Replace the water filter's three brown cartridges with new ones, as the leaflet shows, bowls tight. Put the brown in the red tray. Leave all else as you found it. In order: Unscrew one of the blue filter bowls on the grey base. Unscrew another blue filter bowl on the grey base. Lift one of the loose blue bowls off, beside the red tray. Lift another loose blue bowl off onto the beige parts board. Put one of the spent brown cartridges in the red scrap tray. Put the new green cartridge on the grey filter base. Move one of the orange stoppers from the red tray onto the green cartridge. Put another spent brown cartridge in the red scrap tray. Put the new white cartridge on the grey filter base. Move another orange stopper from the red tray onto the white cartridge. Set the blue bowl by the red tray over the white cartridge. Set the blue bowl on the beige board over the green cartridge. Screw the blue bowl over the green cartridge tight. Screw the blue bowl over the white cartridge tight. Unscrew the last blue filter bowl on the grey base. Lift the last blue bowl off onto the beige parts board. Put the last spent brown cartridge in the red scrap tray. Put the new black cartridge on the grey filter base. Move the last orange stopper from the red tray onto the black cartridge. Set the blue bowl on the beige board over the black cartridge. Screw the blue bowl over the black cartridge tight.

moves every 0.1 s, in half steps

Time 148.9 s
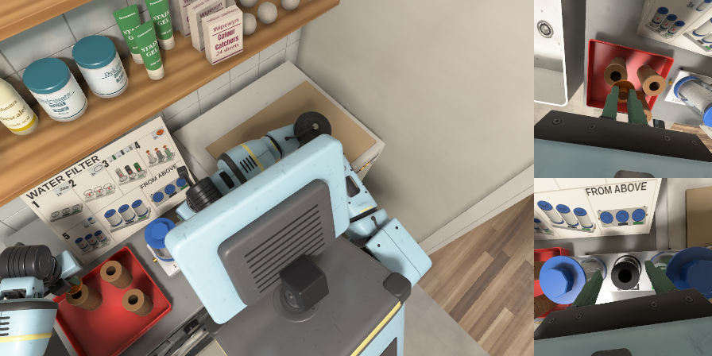C562 R459748354471592525565500576075e538695384 L391741297500600500576500565016e404697222

hold
R516466514495504494500 L533482526
R535436529489506488500 L568464553
R556436548487506489500 L587466568
R571462560487506489500 L589482569e506476564
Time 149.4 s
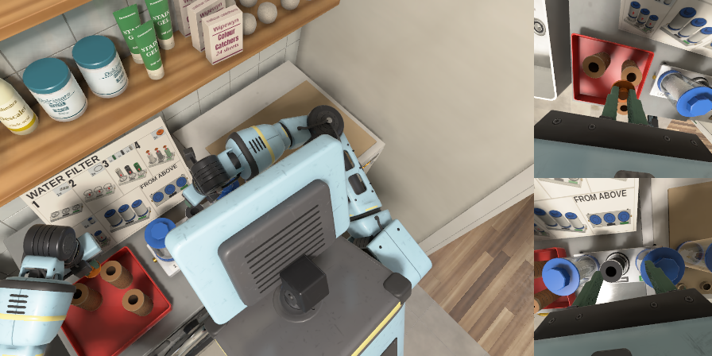C562 R468737362479596519568500573075e545691387 L405735308500600500576500565016e405694230

R576480564489508488500 L589492569e510476567
R577490566489506488500 L589494569e513476570
R577498566489506488500 L589496569e516482575
R577502566490506489500 L589498569e521482575
R575506567490506489500 L587498568e527482578
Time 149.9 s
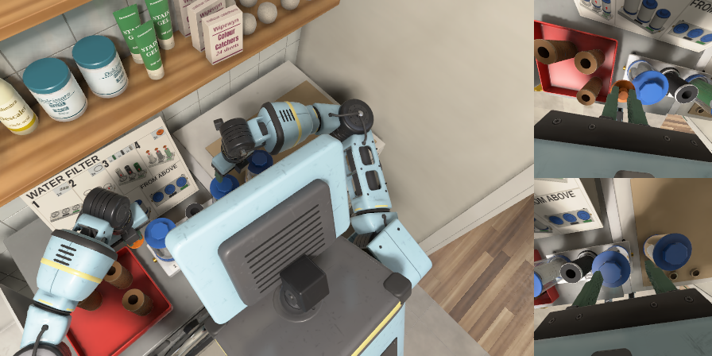C562 R486735378489599511572500569075e565693394 L427734325500600500576500565016e409688250

R576508569490506489500 L585498569e532484580
R577514566490506489500 L588498570e538486582
R573518564490506489500 L588500570
R559528548490506489500 L588504570
R539534532492504493500 L584512567
